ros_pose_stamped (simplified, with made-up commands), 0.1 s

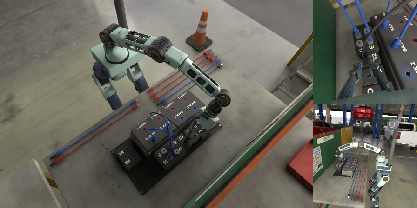R 692 -14 151, 1 -61 -80, -100 0 -1, 21. Base. Camera 881 -370 1161, -39 31 -87, 63 78 -1
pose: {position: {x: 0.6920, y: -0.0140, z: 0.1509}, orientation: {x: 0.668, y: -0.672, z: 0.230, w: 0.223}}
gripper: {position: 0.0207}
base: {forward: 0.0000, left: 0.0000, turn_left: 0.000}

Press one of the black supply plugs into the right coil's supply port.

pose: {position: {x: 0.6920, y: -0.0140, z: 0.1403}, orientation: {x: 0.669, y: -0.673, z: 0.226, w: 0.221}}
gripper: {position: 0.0094}
base: {forward: -0.0002, left: 0.0001, turn_left: 0.000}
